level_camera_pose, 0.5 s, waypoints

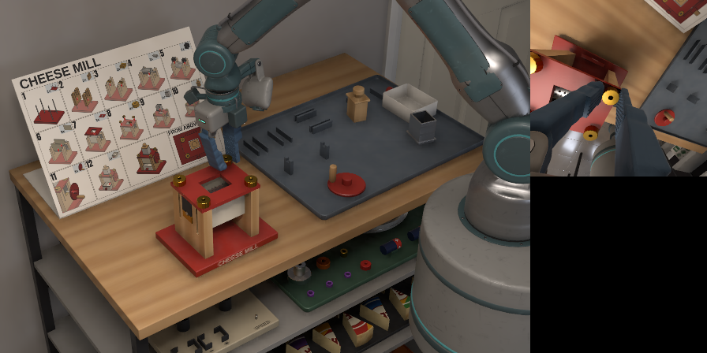R -62 1012 1453, 8 99 8, 68 -11 73, 25. Base. Camera 1165, 0 59 81, 100 -1 0
R485753613508599508568489573025 B500500500

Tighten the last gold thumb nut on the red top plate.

R485753612511599502597489520000
